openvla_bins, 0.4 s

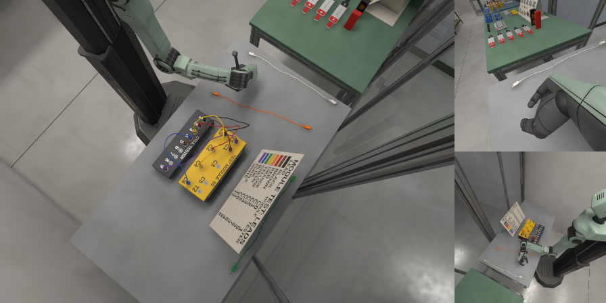R 56 -402 1341, -44 -32 84, 90 -17 41, 16, tips 20 31 148, 20 81 150, 8 53 90, -13 49 80. Base. Camera 1289, 0 -22 -98

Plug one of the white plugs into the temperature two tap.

153 101 137 148 126 75 37 128 128 128 128 128 128 128 128 128 128 128 128 128 128 128
